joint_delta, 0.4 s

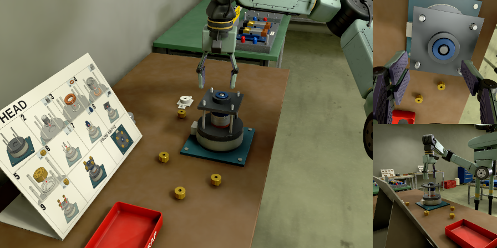R joints 74 114 -72 101 -62 101 -65, 655 -133 215, 1 0 -100, -99 -15 -1, 70. Torso joints 616. Base. Camera 451 713 643, 28 -79 -55, -95 -32 -1

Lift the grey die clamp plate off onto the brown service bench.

R535496493525502483566500 B500500500
